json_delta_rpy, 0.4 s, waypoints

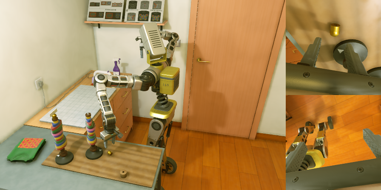R 273 -297 1256, 0 0 -100, 0 -100 0, 110. L 136 579 941, 16 -7 -99, 40 92 0, 47. Base. Camera -535 1504 1894, 37 -80 -47, -91 -41 -2

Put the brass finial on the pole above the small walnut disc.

{"right": {"position": {"x": 0.0, "y": -0.3, "z": -0.1}}, "left": {"position": {"x": 10.1, "y": -3.1, "z": -71.2}, "rotation": {"roll": 0.1, "pitch": -0.3, "yaw": 6.9}}}
